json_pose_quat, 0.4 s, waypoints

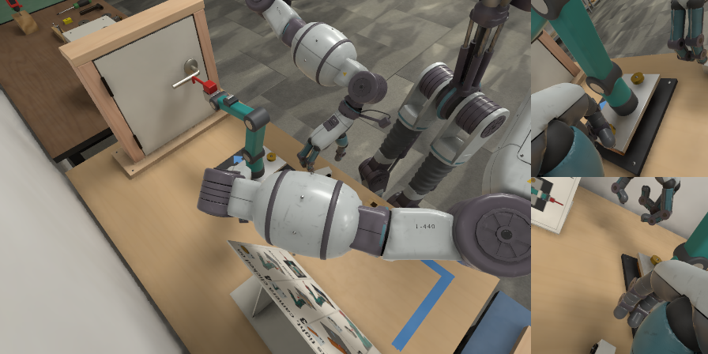R 376 -7 822, 0 0 -100, 100 -4 0, 76, tips 21 10 153, 34 106 155, 9 106 154. L 657 61 862, 0 0 -100, 33 95 0, 29, tips 25 -24 133, 25 -92 135, 9 -55 93. Base. Camera 736 520 1577, -18 -58 -80, -93 38 -6
{"right": {"position": [0.376, -0.007, 0.822], "rotation": [0.001, -0.721, -0.692, -0.001], "gripper": 0.076, "thumb": [0.021, 0.010, 0.153], "index": [0.034, 0.106, 0.155], "middle": [0.009, 0.106, 0.154]}, "left": {"position": [0.657, 0.061, 0.862], "rotation": [0.001, 0.165, 0.986, 0.002], "gripper": 0.029, "thumb": [0.025, -0.024, 0.133], "index": [0.025, -0.092, 0.135], "middle": [0.009, -0.055, 0.093]}, "base": [0.000, 0.000, 0.000]}

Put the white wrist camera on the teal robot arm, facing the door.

{"right": {"position": [0.374, -0.009, 0.766], "rotation": [0.001, -0.725, -0.689, 0.000], "gripper": 0.077, "thumb": [0.021, 0.011, 0.153], "index": [0.034, 0.105, 0.155], "middle": [0.009, 0.105, 0.154]}, "left": {"position": [0.656, 0.061, 0.862], "rotation": [0.001, 0.166, 0.986, 0.002], "gripper": 0.028, "thumb": [0.024, -0.024, 0.133], "index": [0.025, -0.093, 0.135], "middle": [0.009, -0.054, 0.092]}}
